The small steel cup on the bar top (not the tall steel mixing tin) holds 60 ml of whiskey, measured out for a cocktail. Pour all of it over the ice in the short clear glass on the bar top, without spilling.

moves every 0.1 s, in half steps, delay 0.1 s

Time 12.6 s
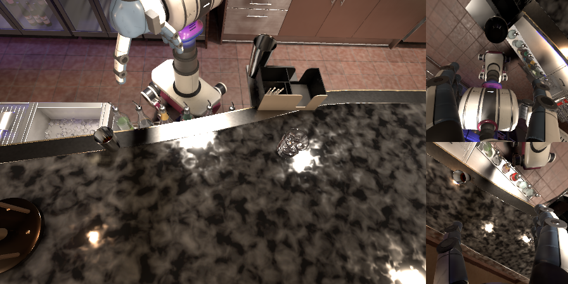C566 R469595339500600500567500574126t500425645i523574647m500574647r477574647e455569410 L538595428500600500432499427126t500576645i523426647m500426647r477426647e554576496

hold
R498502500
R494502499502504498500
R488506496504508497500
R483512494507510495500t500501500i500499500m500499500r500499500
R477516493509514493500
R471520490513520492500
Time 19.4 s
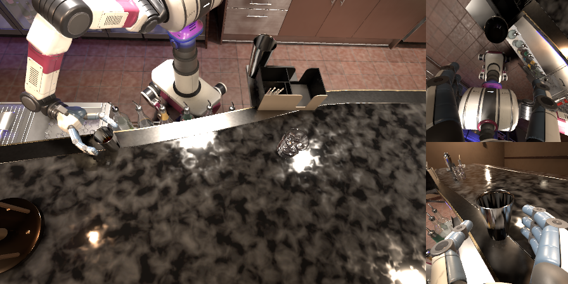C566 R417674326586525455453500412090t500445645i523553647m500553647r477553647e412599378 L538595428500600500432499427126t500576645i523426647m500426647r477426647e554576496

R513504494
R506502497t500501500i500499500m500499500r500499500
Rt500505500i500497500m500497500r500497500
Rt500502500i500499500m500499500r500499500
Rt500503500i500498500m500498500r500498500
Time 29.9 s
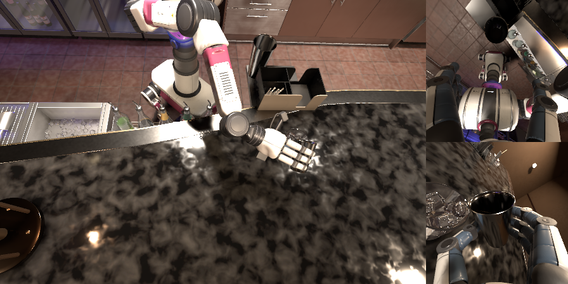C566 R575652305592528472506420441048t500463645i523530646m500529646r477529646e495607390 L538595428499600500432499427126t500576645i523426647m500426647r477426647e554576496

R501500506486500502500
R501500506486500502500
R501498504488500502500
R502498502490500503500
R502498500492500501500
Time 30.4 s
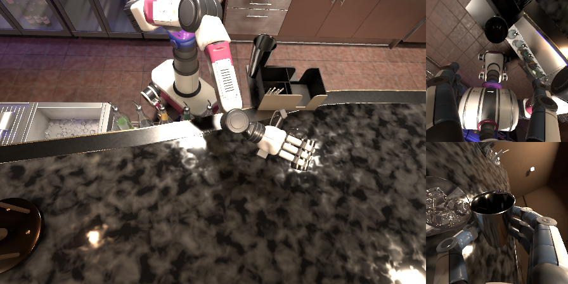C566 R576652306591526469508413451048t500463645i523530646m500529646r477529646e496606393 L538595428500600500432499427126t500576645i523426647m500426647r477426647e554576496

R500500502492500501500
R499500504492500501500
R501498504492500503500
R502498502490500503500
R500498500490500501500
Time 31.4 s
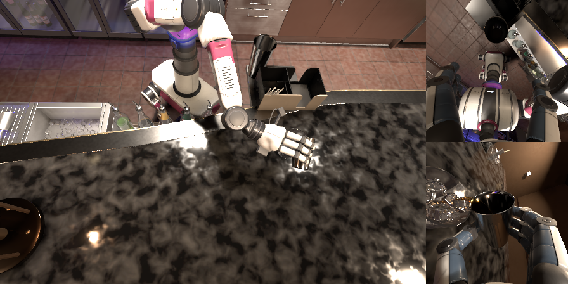C566 R576651307591523465511407466048t500463645i523530646m500529646r477529646e498605396 L538595428500600500432499427126t500576645i523426647m500426647r477426647e554576496

R500498502492500501500
R500498502492500501500
R500498502490500503500
R500498502490500503500
R500498502492500501500
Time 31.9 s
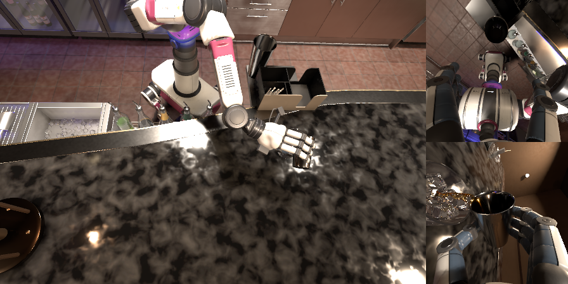C566 R576651307590522463513404475048t500463645i523530646m500529646r477529646e500605397 L538595428500600500432499427126t500576645i523426647m500426647r477426647e554576496

R502498502492500501500
R502498502492500501500
R502498502492500501500
R500498502490500503500
R499498504490500503500
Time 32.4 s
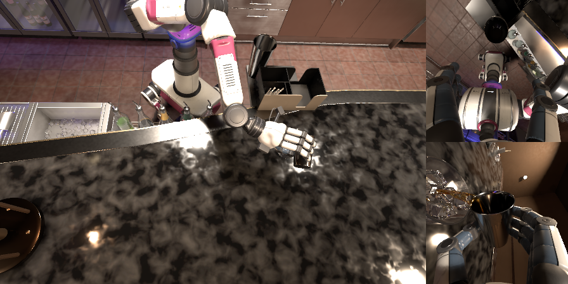C566 R576650308590520461514403482048t500463645i523530646m500529646r477529646e501605399 L538595428500600500432499427126t500576645i523426647m500426647r477426647e554576496

R499498504492500501500
R501496504492500501500
R501496504490500501500
R500496502490500503500e498494502
R500498502492500503500
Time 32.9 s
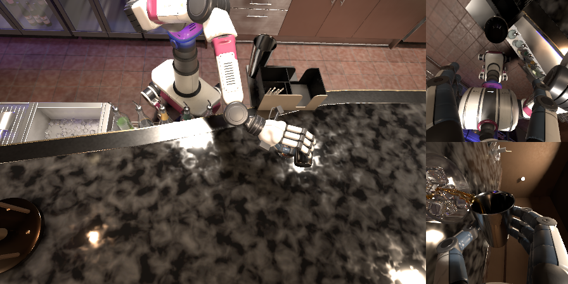C566 R576649309590518459515402491048t500463645i523530646m500529646r477529646e502605401 L538595428500600500432499427126t500576645i523426647m500426647r477426647e554576496

R500498502492500501500
R501500504492500501500e502500502
R501496504490500503500e497494504
R499494506486500502500e496492501
R499494508484500502500e496492501
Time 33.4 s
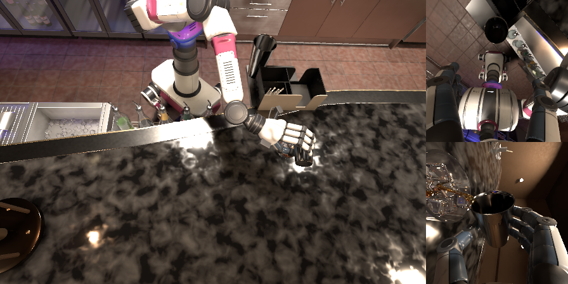C566 R577649310589516458517402500048t500463645i523530646m500529646r477529646e502604401 L538595428499600500432499427126t500576645i523426647m500426647r477426647e554576496

R501494508482500502500e499494504
R503494508480500499500e499496504
R503492510478500499500e498494502
R501494510478500501500e501498504
R503492510476498501500
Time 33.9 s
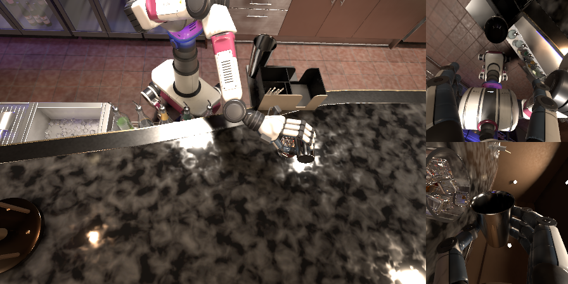C566 R577647312589508456518403519048t500463645i523530646m500529646r477529646e501602402 L538595428500600500432499427126t500576645i523426647m500426647r477426647e554576496

R503494510476498499500
R501494508478498499500
R501496508482498500500
R501496506484498500500
R501498504490500499500
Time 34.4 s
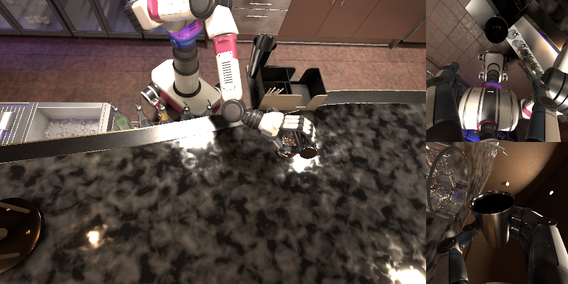C566 R577645314590499456517409538048t500463645i523530646m500529646r477529646e504604404 L538595428500600500432499427126t500576645i523426647m500426647r477426647e554576496

hold
hold
hold
hold
hold
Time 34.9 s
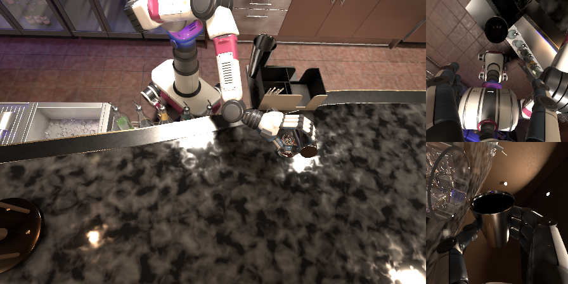C566 R577645315590497456517410540048t500463645i523530646m500529646r477529646e505605405 L538595428500600500432499427126t500576645i523426647m500426647r477426647e554576496

hold
hold
hold
hold
hold
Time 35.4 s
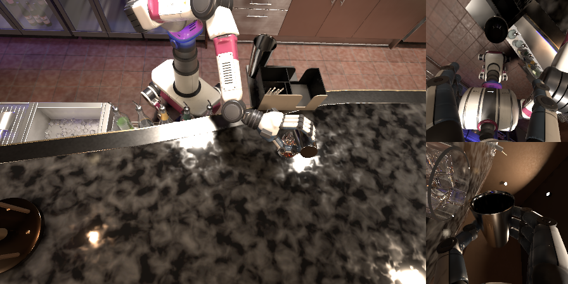C566 R577645315590497456517410540048t500463645i523530646m500529646r477529646e505605405 L538595428500600500432499427126t500576645i523426647m500426647r477426647e554576496

hold
hold
hold
hold
hold
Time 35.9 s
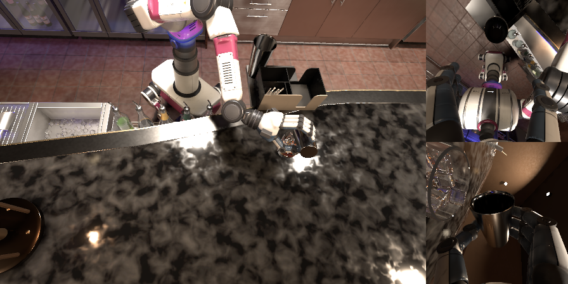C566 R577645315590497456517410540048t500463645i523530646m500529646r477529646e505605405 L538595428500600500432499427126t500576645i523426647m500426647r477426647e554576496

hold
hold
hold
hold
hold
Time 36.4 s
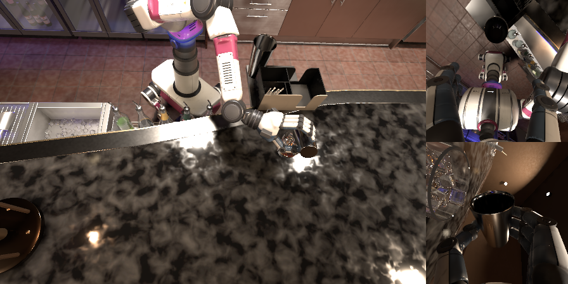C566 R577645315590497456517410540048t500463645i523530646m500529646r477529646e505605405 L538595428500600500432499427126t500576645i523426647m500426647r477426647e554576496

hold
hold
hold
hold
hold
